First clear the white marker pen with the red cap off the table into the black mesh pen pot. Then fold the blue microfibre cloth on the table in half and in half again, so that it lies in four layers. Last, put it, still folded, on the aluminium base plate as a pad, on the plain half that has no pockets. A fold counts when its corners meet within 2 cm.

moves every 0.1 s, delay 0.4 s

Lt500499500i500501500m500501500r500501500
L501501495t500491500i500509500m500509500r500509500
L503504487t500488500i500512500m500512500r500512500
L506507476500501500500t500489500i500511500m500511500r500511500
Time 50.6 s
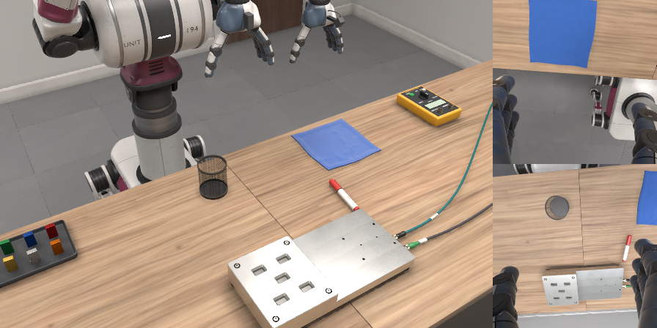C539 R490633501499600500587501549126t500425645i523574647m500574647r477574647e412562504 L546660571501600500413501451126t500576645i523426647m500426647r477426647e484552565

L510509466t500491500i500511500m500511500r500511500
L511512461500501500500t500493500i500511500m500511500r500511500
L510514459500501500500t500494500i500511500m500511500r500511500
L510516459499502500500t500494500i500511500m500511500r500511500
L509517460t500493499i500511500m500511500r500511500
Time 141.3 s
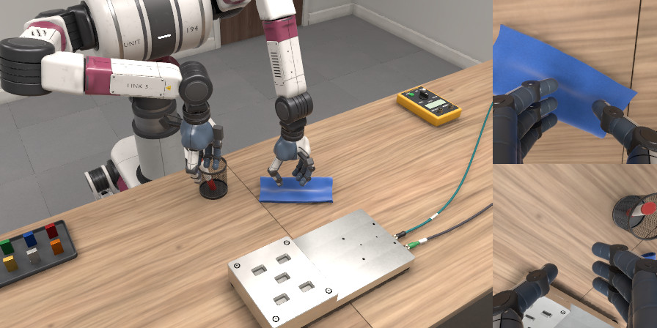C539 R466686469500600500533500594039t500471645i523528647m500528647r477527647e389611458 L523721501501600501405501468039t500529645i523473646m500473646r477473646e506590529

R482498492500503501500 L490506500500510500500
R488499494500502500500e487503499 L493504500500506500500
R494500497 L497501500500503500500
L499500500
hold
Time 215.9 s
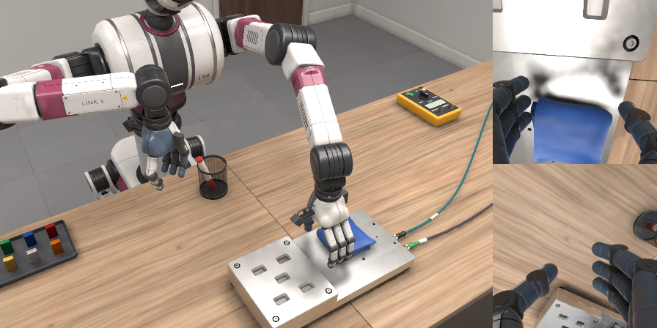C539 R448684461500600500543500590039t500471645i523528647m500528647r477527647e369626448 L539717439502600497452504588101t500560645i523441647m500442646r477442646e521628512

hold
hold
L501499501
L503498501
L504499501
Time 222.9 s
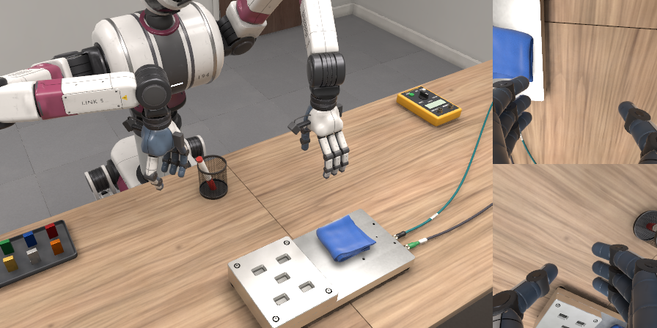C539 R448683461500600500543500590039t500471645i523528647m500528647r477527647e369626448 L540687481503600496452504588101t500560645i523441647m500442646r477442646e527586549

hold
hold
hold
hold
hold
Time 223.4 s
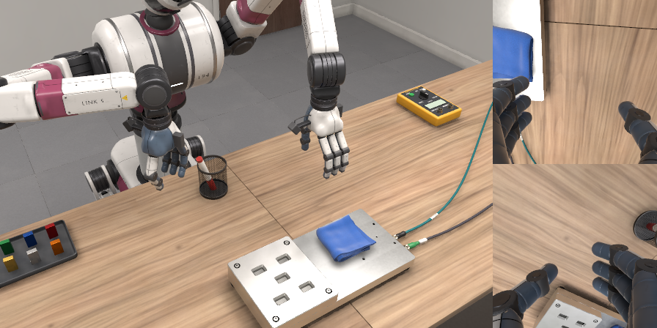C539 R448683461500600500543500590039t500471645i523528647m500528647r477527647e369626448 L540687481502600496452504588101t500560645i523441647m500442646r477442646e527586549

hold
hold
hold
hold
hold
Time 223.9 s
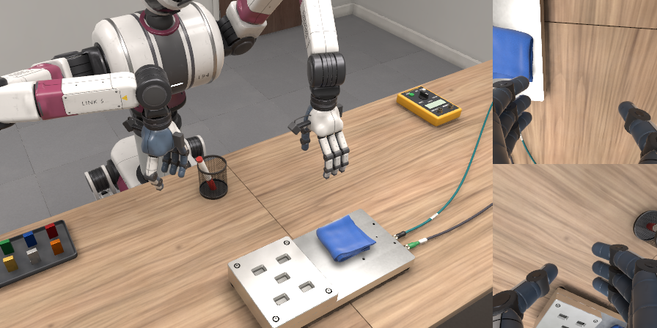C539 R448683461500600500543500590039t500471645i523528647m500528647r477527647e369626448 L540687481502600496452504588101t500560645i523441647m500442646r477442646e527586549

done
